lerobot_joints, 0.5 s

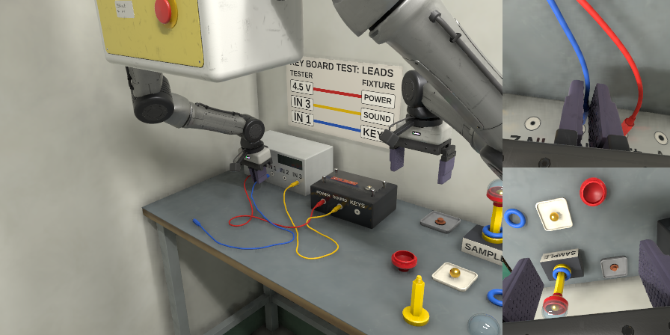R joints 26 37 -53 112 43 -97 55, 399 -185 250, 0 0 -100, 0 100 0, 94. L joints 15 32 -32 64 36 -57 13, 469 380 50, 17 0 -99, 0 100 0, 10. Torso joints 602. Camera -450 -607 655, 62 68 -39, 72 -69 -7
{"right_j1.pos": 26.4, "right_j2.pos": 37.2, "right_j3.pos": -53.1, "right_j4.pos": 112.2, "right_j5.pos": 43.3, "right_j6.pos": -96.7, "right_j7.pos": 55.5, "right_grip.pos": 100, "left_j1.pos": 15.4, "left_j2.pos": 31.9, "left_j3.pos": -32.2, "left_j4.pos": 64.5, "left_j5.pos": 36.3, "left_j6.pos": -57.3, "left_j7.pos": 12.5, "left_grip.pos": 10, "t1.pos": 602.1}

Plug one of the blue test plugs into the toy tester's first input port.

{"right_j1.pos": 26.4, "right_j2.pos": 37.2, "right_j3.pos": -53.1, "right_j4.pos": 112.2, "right_j5.pos": 43.3, "right_j6.pos": -96.7, "right_j7.pos": 55.4, "right_grip.pos": 100, "left_j1.pos": 16.1, "left_j2.pos": 31.4, "left_j3.pos": -32.3, "left_j4.pos": 63.3, "left_j5.pos": 36.4, "left_j6.pos": -57.0, "left_j7.pos": 12.0, "left_grip.pos": 0, "t1.pos": 602.1}
